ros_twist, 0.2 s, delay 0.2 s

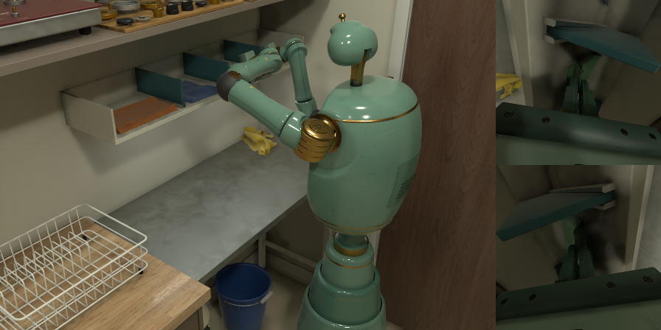R 583 -168 1321, 90 14 -41, -41 0 -91, 5. L 583 -61 1320, 90 -13 -40, 41 0 91, 5. Base. Camera -604 1369 1919, 54 -69 -48, -79 -61 -1

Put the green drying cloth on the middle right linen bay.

right_twist: {linear: {x: -0.014, y: -0.001, z: -0.024}, angular: {x: 0.00, y: -0.07, z: 0.00}}
right_gripper: {position: 0.000}
left_twist: {linear: {x: -0.015, y: 0.002, z: -0.021}, angular: {x: 0.00, y: -0.03, z: 0.00}}
left_gripper: {position: 0.006}
cmd_vel: {linear: {x: 0.000, y: 0.000}, angular: {z: 0.00}}
